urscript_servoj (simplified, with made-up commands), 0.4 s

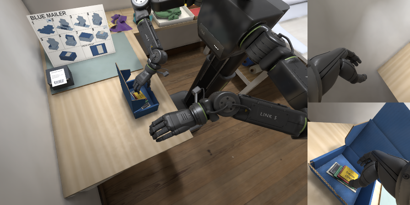R joints 77 25 -108 111 30 -68 93, 470 0 905, 0 3 -100, 98 21 1, 55, tips 13 6 105, 17 73 105, 3 74 105, -10 74 102, -23 76 91. L joints 107 80 -107 122 38 -41 62, 558 310 1154, 49 -4 -87, -86 9 -50, 35, tips 13 -16 104, 18 -64 105, 3 -63 106, -11 -64 102, -23 -65 92. Torso joints 790. Base. Camera 673 421 1597, -28 -40 -87, -90 42 9
right: servoj([1.3432, 0.4358, -1.8833, 1.9318, 0.5251, -1.1901, 1.6156])
right: rq_move(81)
right: set_thumb([0.013, 0.006, 0.105])
right: set_index([0.017, 0.073, 0.105])
right: set_middle([0.003, 0.074, 0.105])
right: set_ring([-0.010, 0.074, 0.102])
right: set_little([-0.023, 0.076, 0.091])
left: servoj([1.8721, 1.4042, -1.8619, 2.1328, 0.6571, -0.7145, 1.0842])
left: rq_move(144)
left: set_thumb([0.013, -0.016, 0.104])
left: set_index([0.018, -0.064, 0.105])
left: set_middle([0.003, -0.063, 0.106])
left: set_ring([-0.011, -0.064, 0.102])
left: set_little([-0.023, -0.065, 0.092])
set_torso([0.790])
set_base([0.000, 0.000, 0.0000])

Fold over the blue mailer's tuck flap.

right: servoj([1.4702, 0.4989, -1.7443, 2.0099, 0.7082, -1.1965, 1.5827])
right: rq_move(85)
right: set_thumb([0.013, 0.005, 0.105])
right: set_index([0.018, 0.072, 0.105])
right: set_ring([-0.010, 0.072, 0.102])
right: set_little([-0.023, 0.074, 0.091])
left: servoj([1.7983, 1.4023, -2.0348, 2.0988, 0.9058, -0.2836, 0.5916])
left: rq_move(121)
left: set_thumb([0.013, -0.012, 0.105])
left: set_index([0.018, -0.067, 0.105])
left: set_middle([0.003, -0.067, 0.106])
left: set_ring([-0.011, -0.068, 0.102])
left: set_little([-0.023, -0.069, 0.092])
set_base([0.000, 0.000, -0.0004])
